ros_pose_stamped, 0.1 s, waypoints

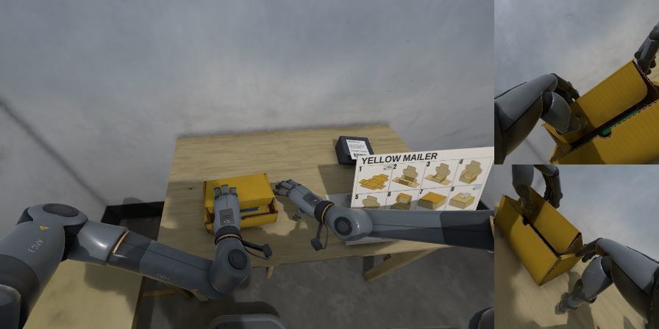R 474 -142 70, 36 27 -89, 72 53 45, 94, tips 17 -8 123, 29 102 124, 6 102 125, -18 102 121. L 455 39 121, 65 9 -76, -75 -10 -65, 34, tips 16 -24 123, 26 -74 125, 6 -74 125, -15 -76 121. Base. Head -2 49. Camera 127 -2 670, 66 -2 -75, -3 -100 0
right_pose: {position: {x: 0.4738, y: -0.1418, z: 0.0702}, orientation: {x: 0.439, y: 0.868, z: 0.206, w: 0.103}}
right_gripper: {position: 0.0935}
right_thumb: {thumb_x: 0.0170, thumb_y: -0.0079, thumb_z: 0.1231}
right_index: {index_x: 0.0287, index_y: 0.1022, index_z: 0.1244}
right_middle: {middle_x: 0.0056, middle_y: 0.1021, middle_z: 0.1245}
right_ring: {ring_x: -0.0175, ring_y: 0.1021, ring_z: 0.1214}
left_pose: {position: {x: 0.4546, y: 0.0391, z: 0.1207}, orientation: {x: -0.706, y: 0.617, z: -0.229, w: 0.261}}
left_gripper: {position: 0.0337}
left_thumb: {thumb_x: 0.0160, thumb_y: -0.0237, thumb_z: 0.1234}
left_index: {index_x: 0.0260, index_y: -0.0738, index_z: 0.1245}
left_middle: {middle_x: 0.0056, middle_y: -0.0740, middle_z: 0.1249}
left_ring: {ring_x: -0.0152, ring_y: -0.0757, ring_z: 0.1207}
base: {forward: 0.0000, left: 0.0000, turn_left: 0.000}
head: {pan: -0.028, tilt: 0.851}

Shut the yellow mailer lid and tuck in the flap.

right_pose: {position: {x: 0.4735, y: -0.1436, z: 0.0672}, orientation: {x: 0.440, y: 0.869, z: 0.203, w: 0.103}}
right_gripper: {position: 0.0922}
right_thumb: {thumb_x: 0.0169, thumb_y: -0.0078, thumb_z: 0.1238}
right_index: {index_x: 0.0277, index_y: 0.0976, index_z: 0.1256}
right_middle: {middle_x: 0.0056, middle_y: 0.1015, middle_z: 0.1252}
right_ring: {ring_x: -0.0180, ring_y: 0.1020, ring_z: 0.1214}
left_pose: {position: {x: 0.4483, y: 0.0380, z: 0.1209}, orientation: {x: -0.723, y: 0.621, z: -0.197, w: 0.228}}
left_gripper: {position: 0.0349}
left_thumb: {thumb_x: 0.0170, thumb_y: -0.0227, thumb_z: 0.1234}
left_index: {index_x: 0.0260, index_y: -0.0747, index_z: 0.1245}
left_middle: {middle_x: 0.0056, middle_y: -0.0750, middle_z: 0.1249}
left_ring: {ring_x: -0.0152, ring_y: -0.0786, ring_z: 0.1207}
base: {forward: 0.0005, left: 0.0000, turn_left: 0.000}
head: {pan: -0.026, tilt: 0.851}
